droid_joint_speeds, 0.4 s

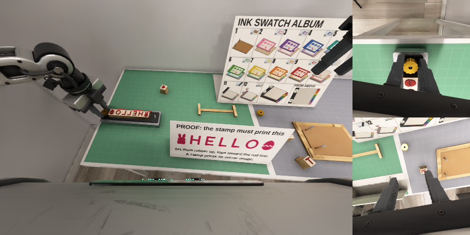R joints 101 78 -76 111 -78 112 -143, 355 -372 241, 0 0 -100, -3 -100 0, 47. L joints 97 69 -111 121 -95 76 -55, 363 284 46, 0 0 -100, 96 -30 0, 25. Torso joints 425. Base. Head 0 59. Camera 108 0 422, 52 0 -86, 0 -100 0

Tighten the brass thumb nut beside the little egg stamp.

[0.01, -0.01, 0.00, -0.01, 0.00, 0.01, 0.00, 0.57, 0.10, -0.04, -0.10, -0.02, 0.04, -0.03, -0.92, 0.81, -0.004, 0.000, 0.000, 0.000, 0.00, 0.00]
